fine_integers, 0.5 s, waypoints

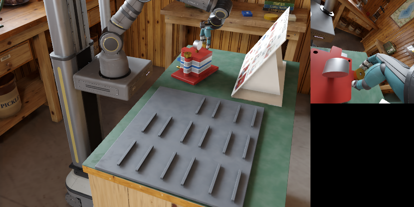R 437 172 123, 0 0 -100, -59 80 0, 39, tips 13 13 105, 17 65 105, 3 65 106. Base. Camera 728 -1112 657, -32 77 -55, 92 38 -1
43730,17202,12273,9830,-29836,-6,3941,1265,1302,10466,1734,6503,10544,330,6502,10553,0,0,0

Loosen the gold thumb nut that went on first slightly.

43813,17219,12360,8517,-30232,7,804,1513,4801,9464,1668,3842,9855,412,4669,10169,-2,-2,0
